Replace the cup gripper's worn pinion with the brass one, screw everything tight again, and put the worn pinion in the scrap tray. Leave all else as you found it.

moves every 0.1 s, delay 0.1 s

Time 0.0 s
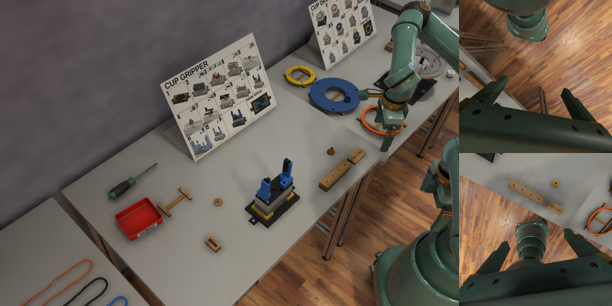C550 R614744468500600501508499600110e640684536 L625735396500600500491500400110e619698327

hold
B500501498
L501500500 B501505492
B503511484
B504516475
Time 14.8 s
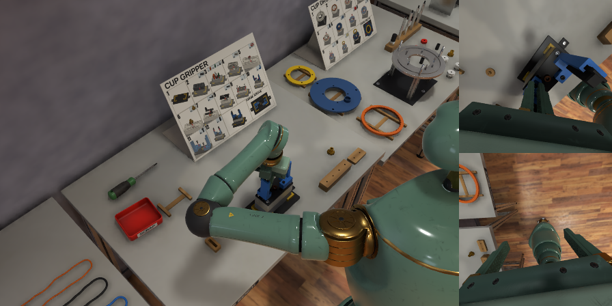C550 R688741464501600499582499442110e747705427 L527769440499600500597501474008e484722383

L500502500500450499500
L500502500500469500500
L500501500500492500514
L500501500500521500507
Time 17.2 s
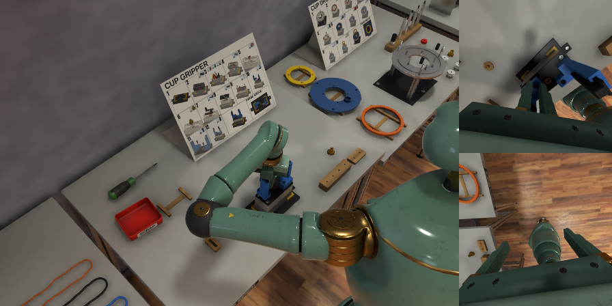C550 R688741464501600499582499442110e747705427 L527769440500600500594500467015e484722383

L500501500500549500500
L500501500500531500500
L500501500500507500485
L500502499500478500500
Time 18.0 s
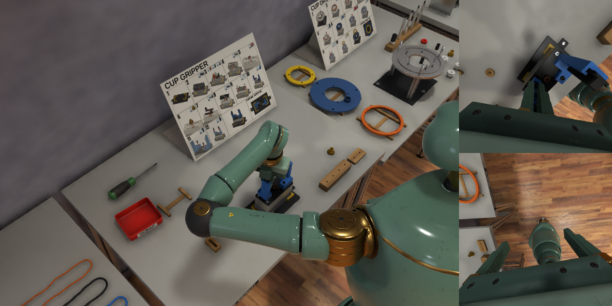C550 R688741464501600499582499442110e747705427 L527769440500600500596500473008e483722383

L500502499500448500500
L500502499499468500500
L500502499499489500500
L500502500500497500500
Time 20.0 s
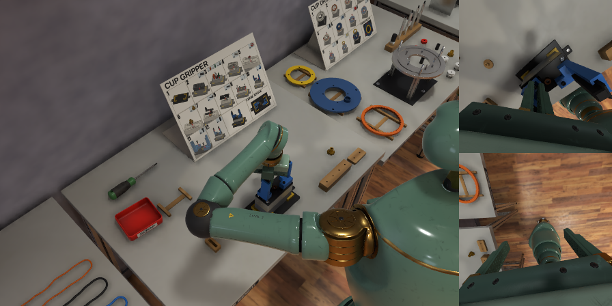C550 R688741464501600499582499442110e747705427 L527769440500600501600500494008e484722382

L501501499499468500500
L501500499500493500514
L501500499500520500507
L500500500500542500500
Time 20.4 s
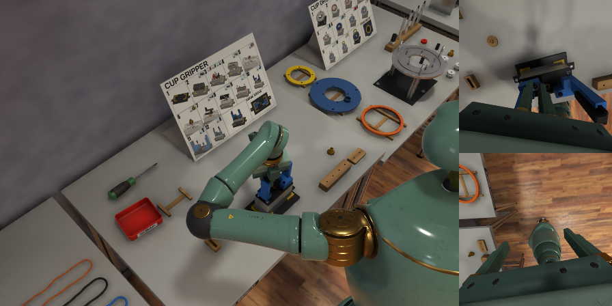C550 R688741464501600499582499442110e747705427 L527769440500600500597500524022e484724383

L500500500500551500500
L500501500500554500500
L500501500500554500500
L499502500500550500500
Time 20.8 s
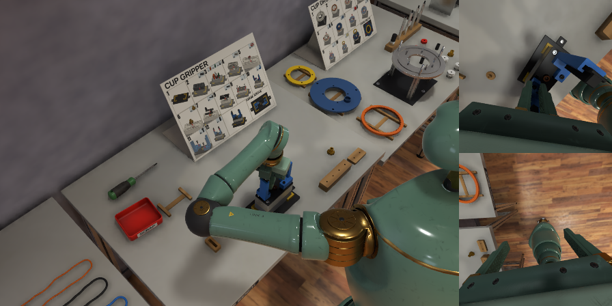C550 R688741464501600499582499442110e747705427 L527769440500600500586501449015e483721383

L499502499500531500500
L499502499500507500485
L499502499500478500500
L500502500500456500500
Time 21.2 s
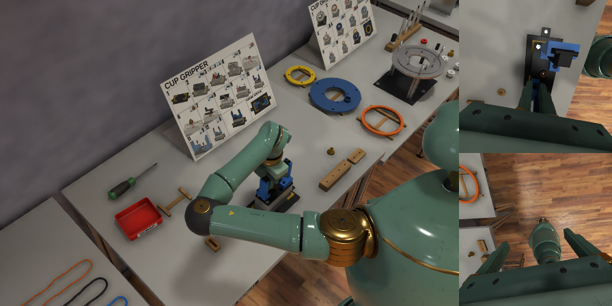C550 R688741464501600499582499442110e747705427 L527769440500600501566501425008e483720382

L500502499499446500500
L500502499499444500500
L500502499500445500500
L501502499500449500500
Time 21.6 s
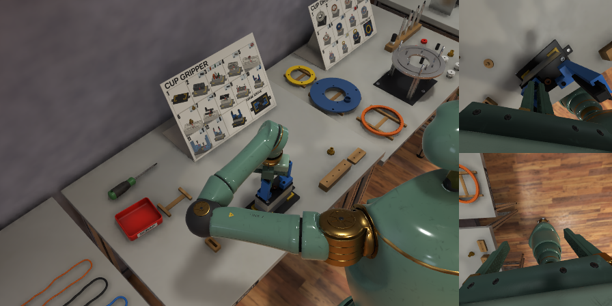C550 R688741464501600499582499442110e747705427 L527769440499600500600501494008e484722383

L501501499500468500500
L501500499500492499514
L501500499500520499507
L501500499500543500500
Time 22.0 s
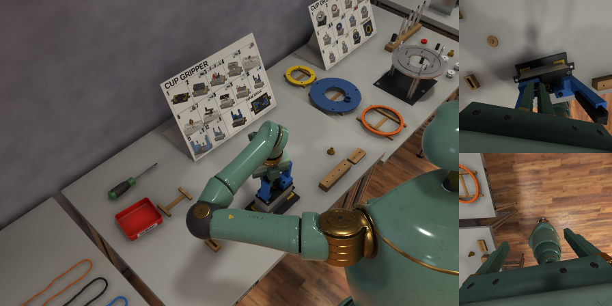C550 R688741464501600499582499442110e747705427 L527769440500600500597500525022e484724383

L500500500500552500500
L499501500500554500500
L499501500500554500500
L500501500500550500500
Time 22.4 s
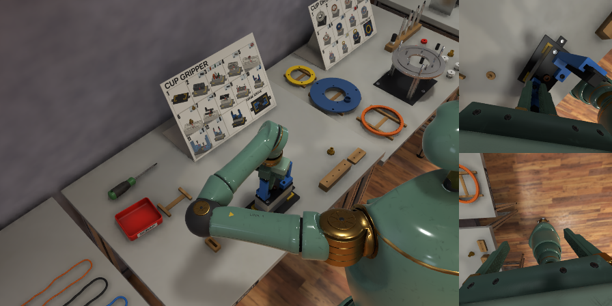C550 R688741464501600499582499442110e747705427 L527769440500600500586500448015e483721382

L500501500500530500500
L500501500500506500485
L500501500500478500500
L500501499500456500500
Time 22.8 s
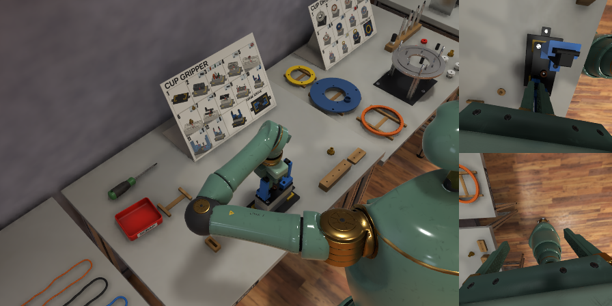C550 R688741464501600499582499442110e747705427 L527769440500600500566500425008e483720382

L500501499500447500500
L501501499500444500500
L501501499500445500500
L501501499500448500500
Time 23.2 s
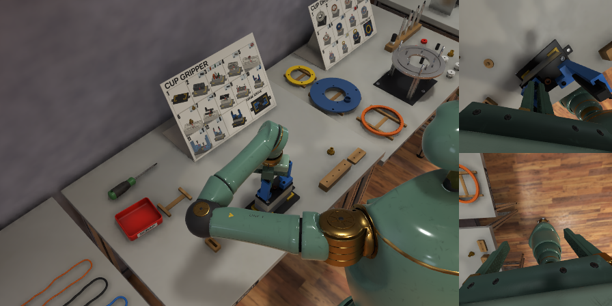C550 R688741464501600499582499442110e747705427 L527769440499600500600501494008e484722383

L501501499500468499500
L501501500500489499500
hold
hold
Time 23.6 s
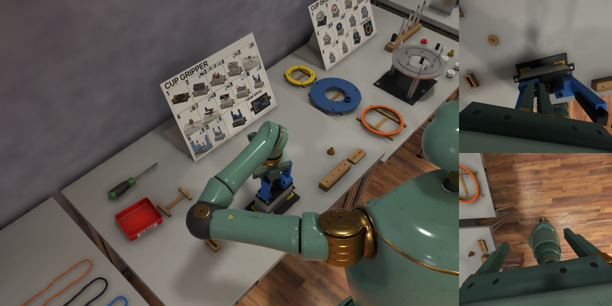C550 R688741464501600499582499442110e747705427 L527769440500600500595500532008e484724382

L501501499499522500514
L501500499499545500507
L501500499500554500500
L500501500500554500500
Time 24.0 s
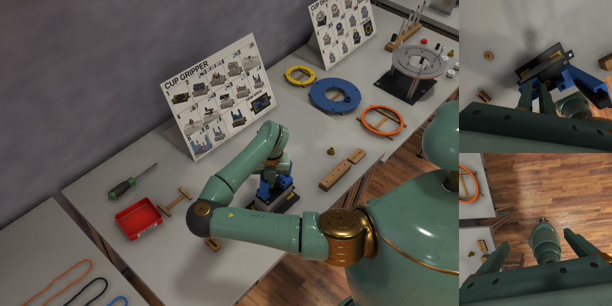C550 R688741464501600499582499442110e747705427 L527769440499600500599501489015e484723383

L500501500500554500500
L500502500500550499500
L500502499500531499500
L500502499500507500485
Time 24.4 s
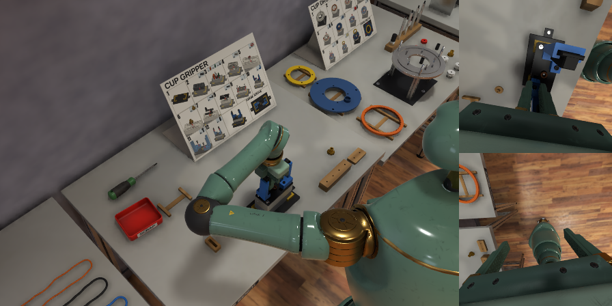C550 R688741464501600499582499442110e747705427 L527769440500600500564500423015e483720383

L500502500500478500500
L500502500500456500500
L500502500500447500500
L500502499499445500500
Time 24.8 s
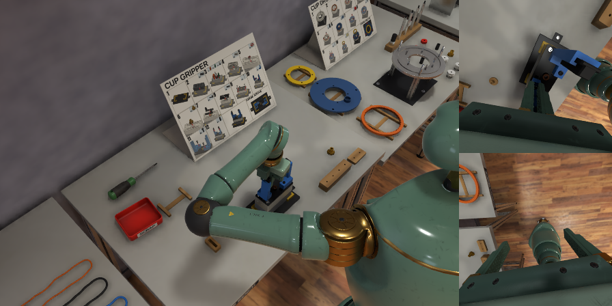C550 R688741464501600499582499442110e747705427 L527769440500600501589501454008e483721382

L500502499500444499500
L500502499500449499500
L500501499499468500500
L501501499499492500514
